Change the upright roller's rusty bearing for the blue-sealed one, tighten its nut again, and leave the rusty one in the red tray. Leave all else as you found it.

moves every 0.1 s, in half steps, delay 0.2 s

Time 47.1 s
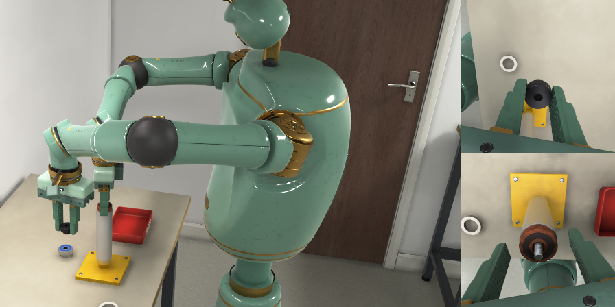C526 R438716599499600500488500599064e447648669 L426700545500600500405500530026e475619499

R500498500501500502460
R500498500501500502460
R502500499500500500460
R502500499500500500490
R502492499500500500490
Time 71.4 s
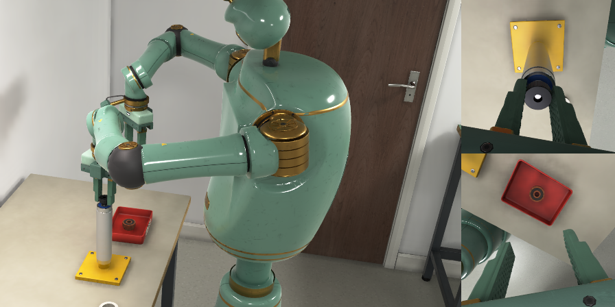C526 R450700652499600499440500580054e473637721 L438712599500600499588500452026e462649531

L496498502501620502500e507534501
L496498502501620502500
L496498502501620502500
L496498502501620502500
L496498502500622500500
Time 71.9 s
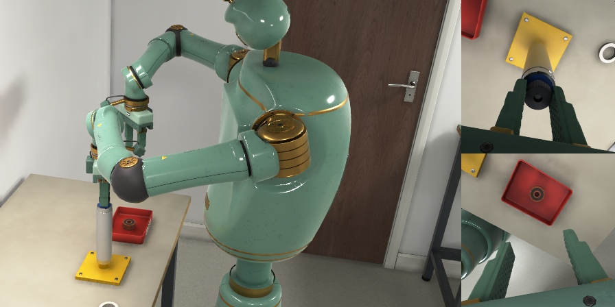C526 R450700652499600500440500580054e473637721 L438712599500600500495500400026e463657531

L496498502500622500500
L497498504503620501500e511534506
L497498504503620501500
L497500504503614501500
L497500504502572499500
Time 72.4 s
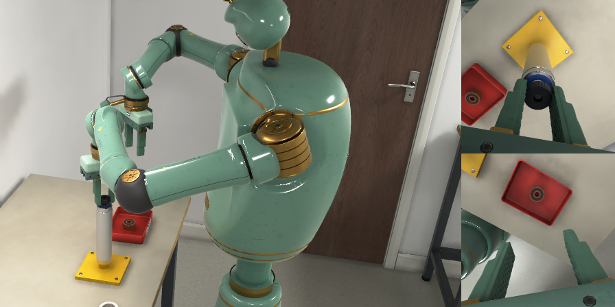C526 R450700652499600500440500580054e473637721 L438712598500600500404500472026e466666533

hold
hold
hold
L497500504501502502514
L497500504501502502512
hold
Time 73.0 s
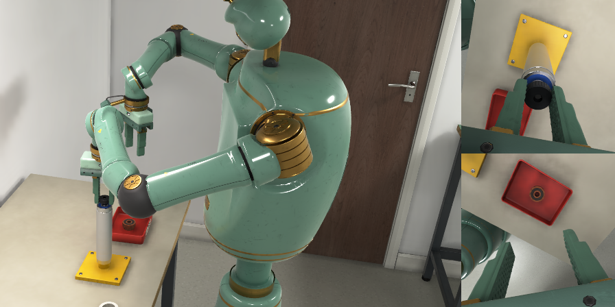C526 R450700652499600500440500580054e473637721 L438712598501600500400501503026e467667534

hold
L501498497500472500500
L503498496500424500500
L501498497500394500500
L500500500500382500500e493480494
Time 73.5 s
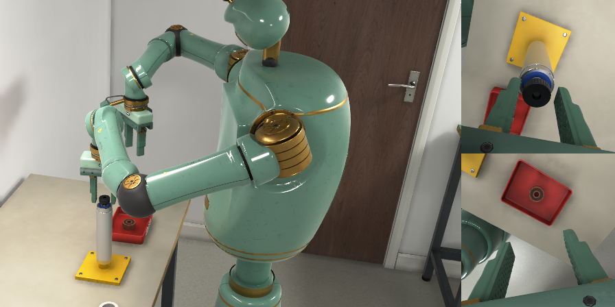C526 R450700653499600499440500580054e473637721 L438712599500600500400500495038e467667534

L500498500500380500500
L503498501500382500500
L500498500500380500500
L500498500500382500500
L500498500500382500500
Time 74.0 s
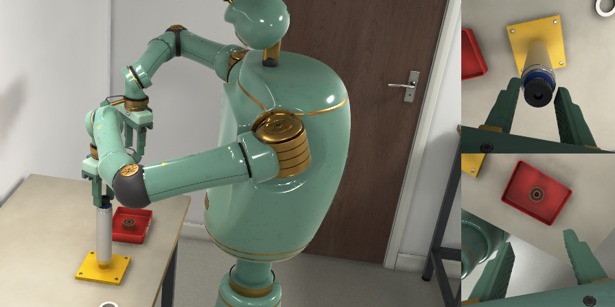C526 R450700653499600499440500580054e473637721 L438712599500600500457500410038e464660532

L502498499500382500500
L502498499500380500500
L503498501500380500500e496478497
L503498501500382500500
L502500499500382500500
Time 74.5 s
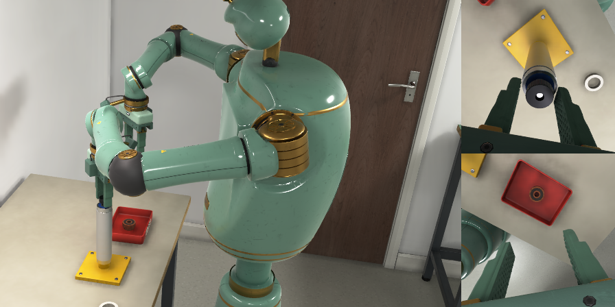C526 R450700653499600499440500580054e473637721 L437712599500600500563500422038e462652531

L501498497500380500500
L502500499500382500500
L500500500500380500500
L500498500500380500500
L500496500500382500500
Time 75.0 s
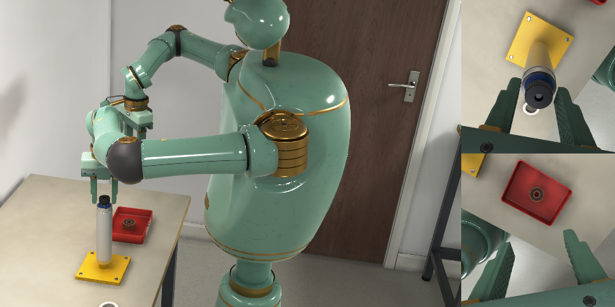C526 R450700653499600500440500580054e473637721 L438712599500600499597500523038e461645531

L501498502502382499500
L501498502502380499500
L502498499500380500500
L502498499500410500462
L502498499500458500500
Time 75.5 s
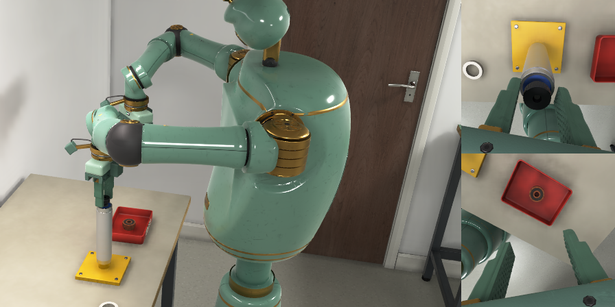C526 R450700653499600500440500580054e473637721 L437712599500600500521500598038e461636533

hold
L501500502500500500500
L501500502500526500500
L501500502500574500500
L501500502500610500500
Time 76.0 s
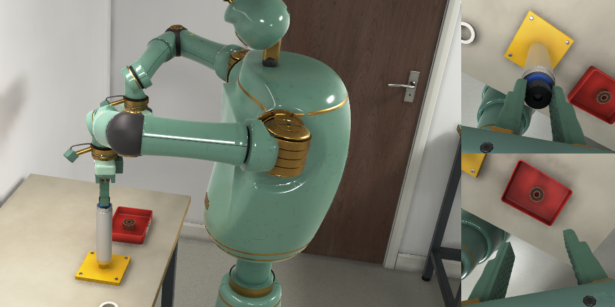C526 R450700652499600500440500580054e473637721 L438712599500600499481501598026e461633534

L501500502500620500500
L501500502500622500500
L500500500500622500500
L500500500500620500500
L500500500500618500500
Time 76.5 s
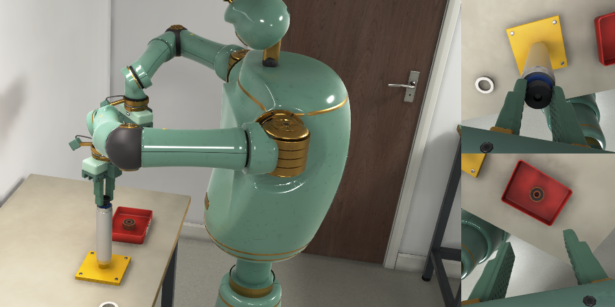C526 R450700652499600499440500580054e473637721 L437712599500600499566501575026e461640532

L500500500500620500500
L498500501500618500500
L498500501500620500500
L498500501500620500500
L498500501500620500500
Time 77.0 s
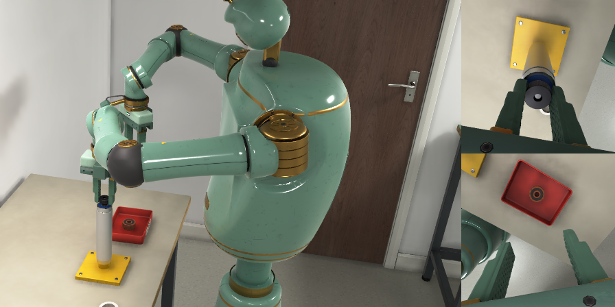C526 R450700652499600499440500580054e473637721 L438712599500600500593500462026e462650531

L498500501500618500500e506532504
L498500501500618500500
L498500501500618500500
L498500501500620500500
L498500501500620500500
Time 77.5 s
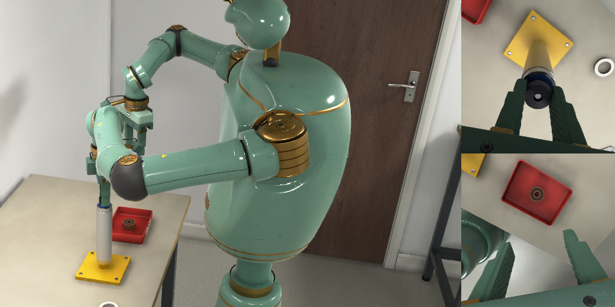C526 R450700652499600499440500580054e473637721 L438712599500600500506500400026e464658531

L496500502501618502500
L496500502501618502500e511532508
L496500502500618500500
L497500504500620500500
L497500504501592502500
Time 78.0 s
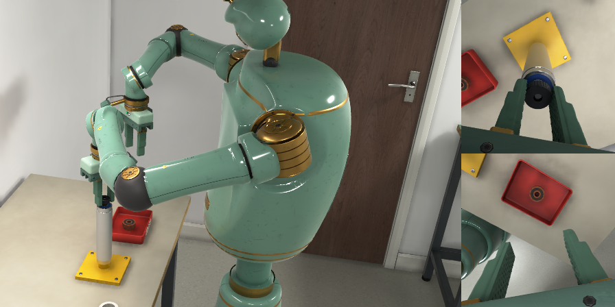C526 R450700652499600500440500580054e473637721 L438712599500600500412500452026e466665533

L497500504502544499500
L497500504502512499500
hold
hold
L499500503501498502515
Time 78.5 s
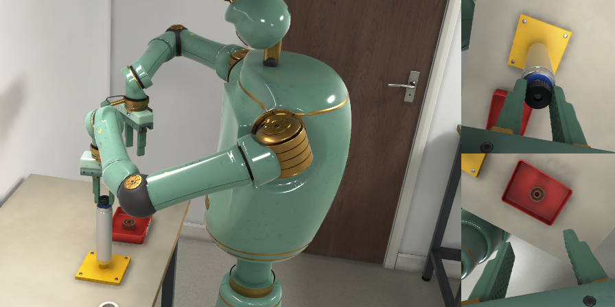C526 R450700652499600500440500580054e473637720 L438712598501600500400501504026e467667534

L499500503501498502512
hold
L500500500
L502500499500474500500
L502498499500426500500
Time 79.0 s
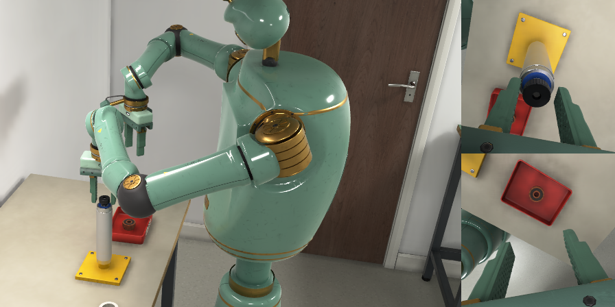C526 R450700653499600499440500580054e473637721 L438712599500600500400500503038e467668534

L500498500500392500500e493480494
L500498500500382500500
L502498499500380500500
L502500499500382500500
L502500499502382499500
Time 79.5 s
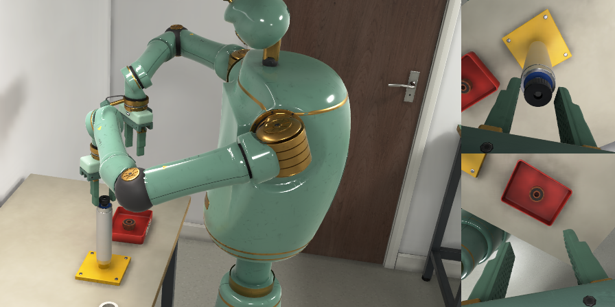C526 R450700653499600499440500580054e473637721 L438712599500600500429500429038e465663533

L500500500500382500500
L500500500500382500500
L503498501500380500500e495480498
L503498501500382500500
L502498499500382500500
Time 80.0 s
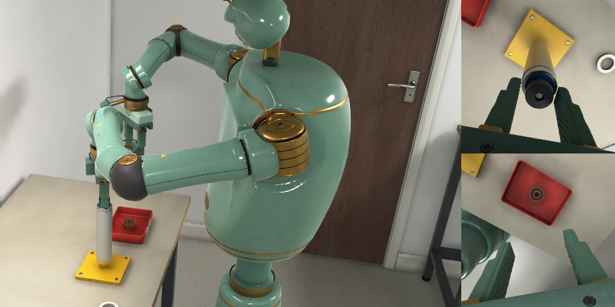C526 R450700653499600499440500580054e473637721 L438713599500600500533500406038e463656531

L500498500500380500500
L500500500500380500500
L501500502500382500500
L500498500500382500500
L500498500500382500500
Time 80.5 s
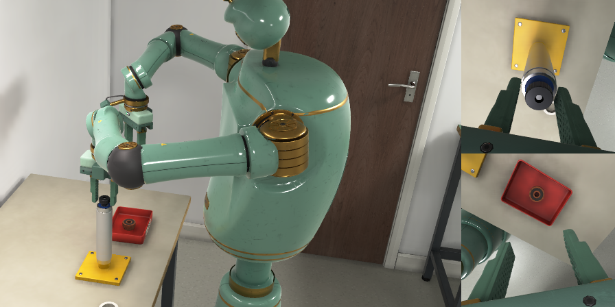C526 R450700653499600499440500580054e473637721 L437713599499600500599501489038e462649531

L500498500500380500500
L500498500502382499500
L500500500502380499500
L499500498500380500500
L499498498500380500500
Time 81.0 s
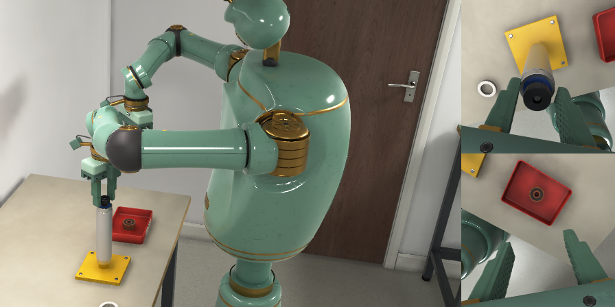C526 R450700653499600499440500580054e473637721 L437713599500600500553500585038e461640533

L502498499500408500462
L503498501500456500500
L502498504
hold
L502498504502528499500
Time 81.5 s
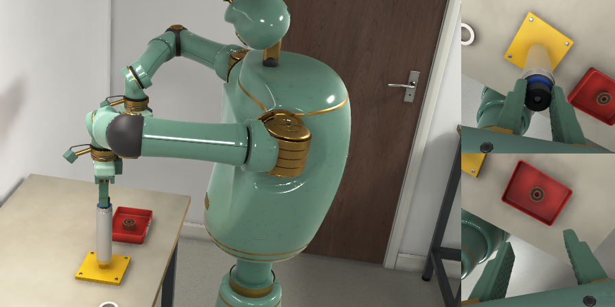C526 R450700652499600500440500580054e473637720 L437713598500600499479501598025e461633535

L502498504502576499500
L504498503500608500500
L504498503500622500500
L503500501500622500500
L503498501500622500500
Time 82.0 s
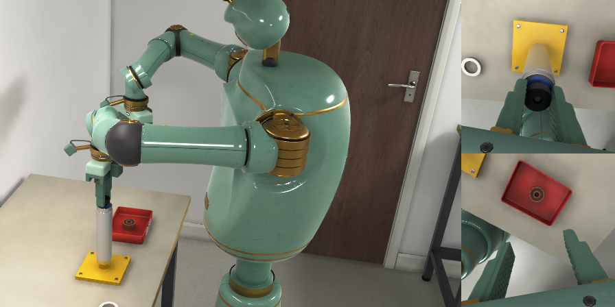C526 R450700653499600499440500580054e473637721 L437713599500600499536501593025e461637533

L502498499500620500500
L502498499500620500500
L501498497500620500500
L499498498500620500500
L499498498500620500500
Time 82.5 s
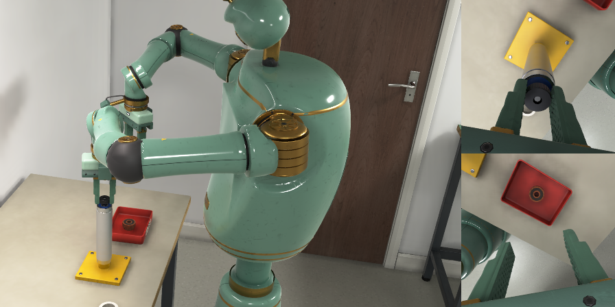C526 R450700653499600499440500580054e473637721 L438713600500600500600500495025e462648531

L496498497500618500500
L495500498500620500500
L495500498500618500500e507534501
L495500498501618502500
L494500501501618502500
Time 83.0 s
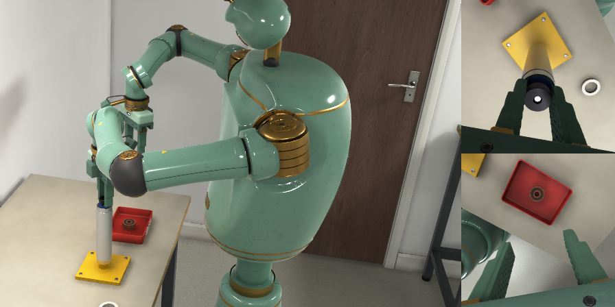C526 R450700652499600499440500580054e473637721 L438713599500600500548500412025e463654531

L494500501501620502500
L494498501501620502500
L493498503501620502500
L494498505501620502500
L494498505503620501500
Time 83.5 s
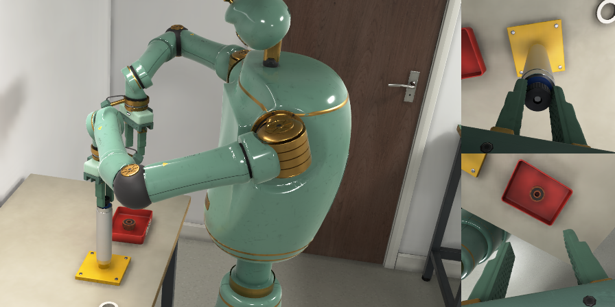C526 R450700652499600500440500580054e473637721 L439713598501600500434500425025e465662532

L496498506503618501500e512532507
L496498506503592501500
L496498506503546501500
hold
hold
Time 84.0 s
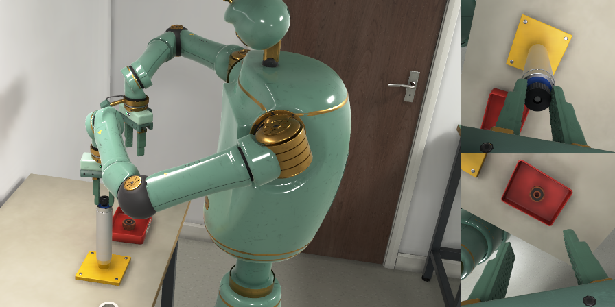C526 R450700652499600500440500580054e473637721 L438713598500600500400501502025e467668533

hold
L499498507503498501514
L499498507502498499513
L500500504
hold
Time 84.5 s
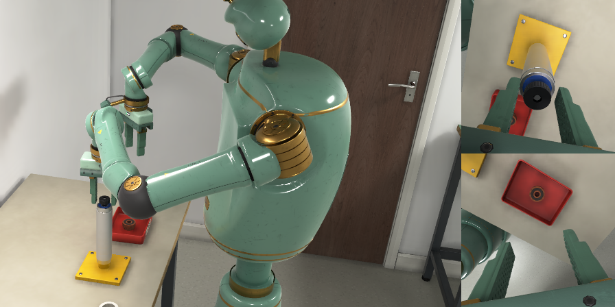C526 R450700653499600499440500580054e473637721 L438713599501600500400501504038e467668534

L502500499501472502500
L502498499501426502500
L502498499500392500500
L500498500500382500500
L500498500500382500500
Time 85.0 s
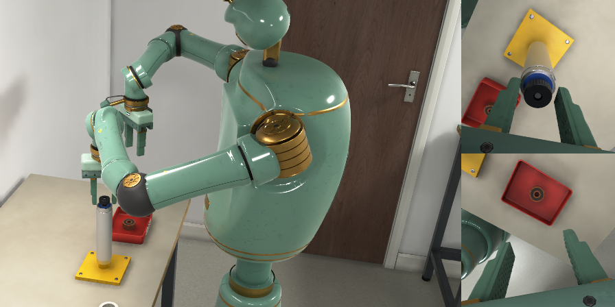C526 R450700653499600499440500580054e473637721 L438713599500600501410500456038e466665533

L502498499500382500500e494478496
L502498499500382500500
L500498500500380500500
L500500500500380500500
L500500500500382500500
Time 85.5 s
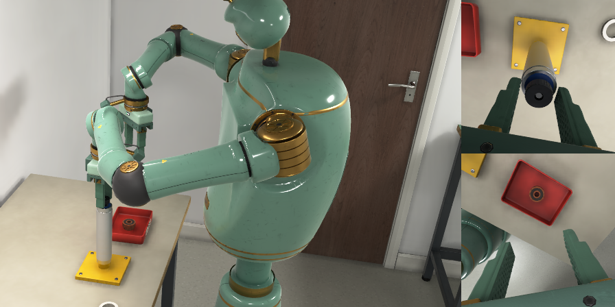C526 R450700653499600499440500580054e473637721 L438713599499600500488500401038e464659532

L500498500500384500500
L502498499500382500500
L502498499500382500500
L500498500502380499500
L500500500502382499500
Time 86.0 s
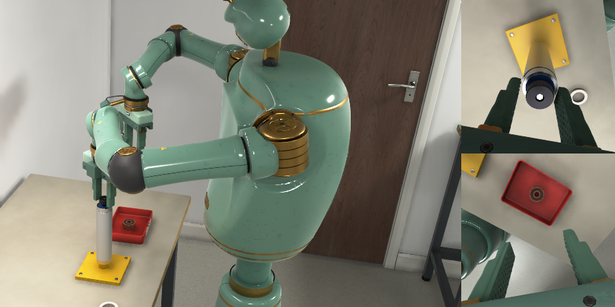C526 R450700653499600499440500580054e473637721 L437713599499600500585500447038e462652531

L502500499500382500500
L503498501500382500500e496480506
L503498501500382500500
L502498499500380500500
L500498500500380500500
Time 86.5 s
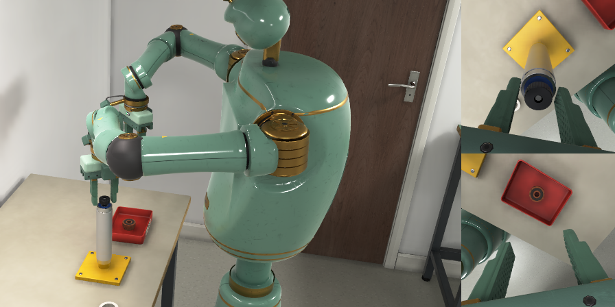C526 R450700653499600499440500580054e473637721 L437713599500600499585501553038e461644532

L500498500502382499500
L500498500502382499500
L500498500500408500462
L500498500500454500500
hold
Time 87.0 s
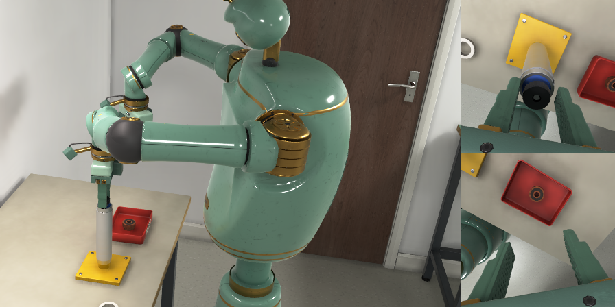C526 R450700653499600500440500580054e473637721 L437713599500600500485500599030e461635534

hold
L502500504500528500500
L502500504502576499500
L503500501502610499500
L503500501500620500500
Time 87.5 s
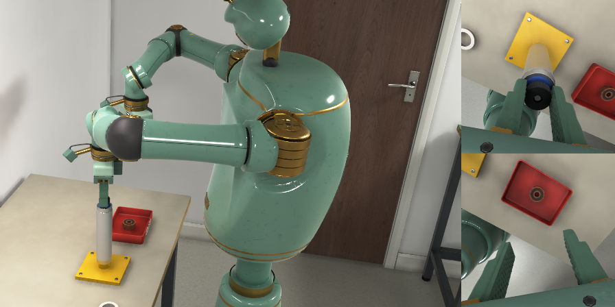C526 R450700652499600500440500580054e473637721 L437713599500600499494501600026e461635534

L503500501500620500500
L503500501502620499500
L502500499500620500500
L502500499500620500500
L501500497500618500500
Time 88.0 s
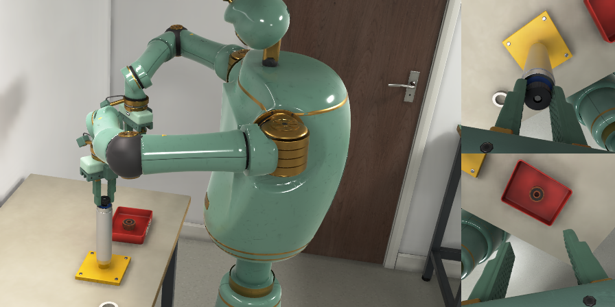C526 R450700653499600499440500580054e473637721 L437713599500600500587500549026e461643532

L499500498500618500500
L499500498500618500500
L497500499500620500500
L497500499500620500500
L496500500500620500500
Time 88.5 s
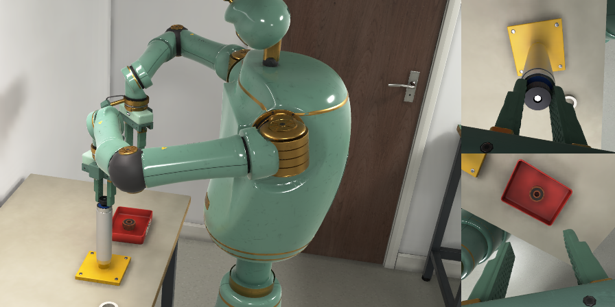C526 R450700653499600499440500580054e473637721 L438713599500600500575500434026e462653531

L496500500500618500500
L496500500501618502500
L496500502501620502500
L496498502501620502500e508530507
L495498504501620502500
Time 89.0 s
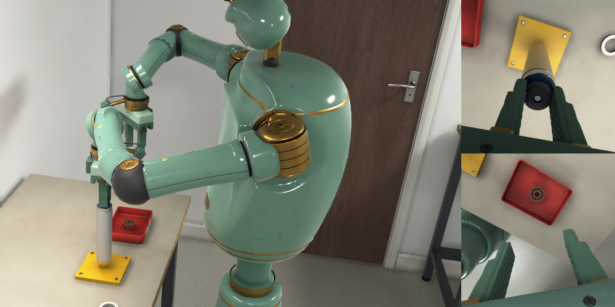C526 R450700652499600500440500580054e473637721 L438713599500600500472500404026e464659531

L495498504501620502500
L499498503500620500500
L501498502500620500500
L500498500500594500500
L501498497500546500500
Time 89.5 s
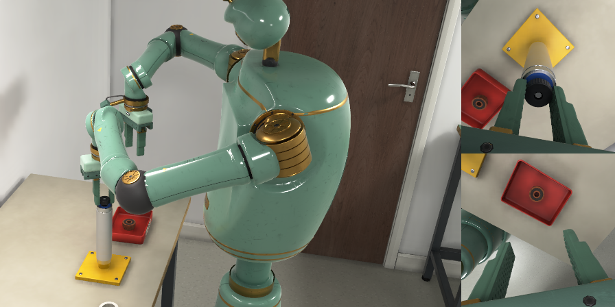C526 R450700653499600499440500580054e473637721 L438713599500600500401500483027e466666534

hold
L499500498500504500500
hold
hold
L499500498500502500529
hold
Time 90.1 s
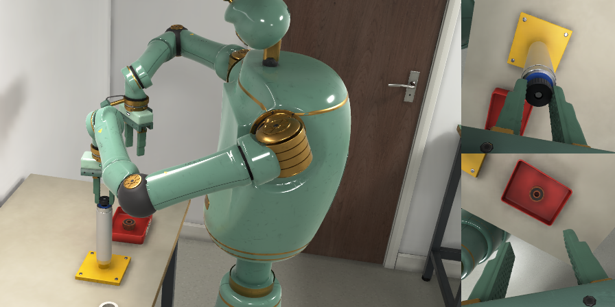C526 R450700653499600499440500580054e473637721 L438713599500600500400500503025e467667534

hold
hold
L503486501
L503462501
L505446491500500500508
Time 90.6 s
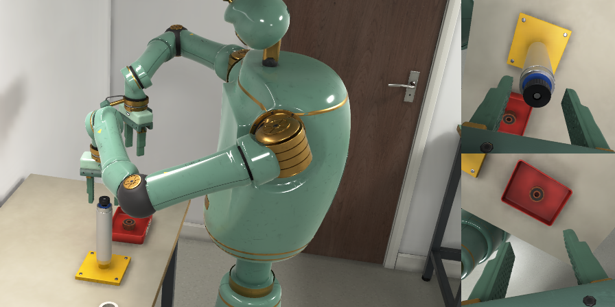C526 R450700653499600499440500580054e473637721 L438713599500600500400500503054e467667534

L509446476e492468473
L515450451500500500509
L523454421
L531456400499500498509
L534460394
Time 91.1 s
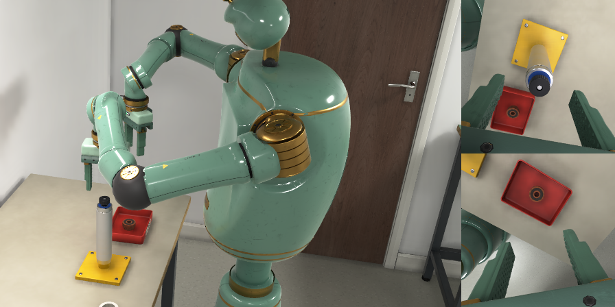C526 R450700653499600499440500580054e473637721 L440699591500600500400500504071e465657522

L532470408
L522482439
L513492467499500498500
hold
L501500497
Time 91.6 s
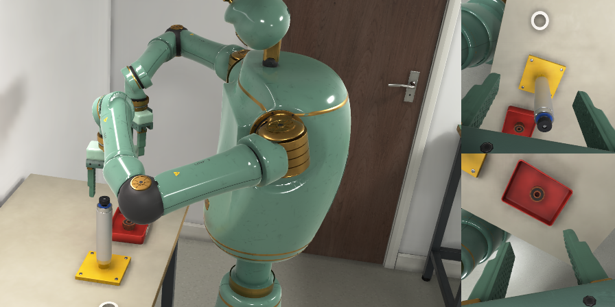C526 R450700652499600499440500580054e473637721 L447691569500600501400500504080e472652503

hold
hold
hold
hold
hold
